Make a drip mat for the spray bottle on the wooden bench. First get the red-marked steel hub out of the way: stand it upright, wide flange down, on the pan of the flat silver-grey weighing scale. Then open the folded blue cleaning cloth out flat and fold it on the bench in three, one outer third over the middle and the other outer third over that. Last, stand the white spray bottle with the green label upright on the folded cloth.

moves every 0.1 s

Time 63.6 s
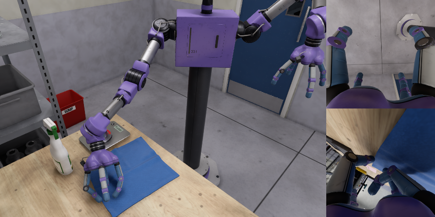C535 R445705388526571435595495532039t500463678i475500613m500521679r360500660 L657634490500600500400500506195t500610679i610500679m500390679r390500679

Rt500509501m500492498
Rm500491496
Rm500491496
Rt500501500m500491496
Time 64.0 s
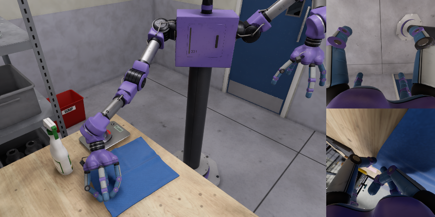C535 R445704388525571435595495532020t500471679i475500613m500511676r360500660 L657634490500600500400500506195t500610679i610500679m500390679r390500679

Rm500492496
Rm500492496
Rm500493497
hold
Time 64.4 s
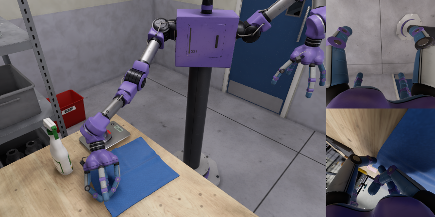C535 R445704388525571435595495532011t500471679i475500613m500501671r360500660 L657634490500600500400500506195t500610679i610500679m500390679r390500679

hold
Rt500492499m500506501
Rt500491499m500506501
Rt500490500
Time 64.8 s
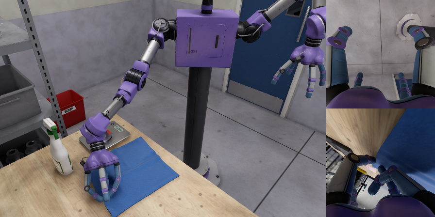C535 R445705388526571435595495532016t500467677i475500613m500503671r360500660 L657634490500600500400500506195t500610679i610500679m500390679r390500679

Rt500490500m500507502
Rt500490501m500508503
Rt500493502m500508503
Rt500499504m500509504
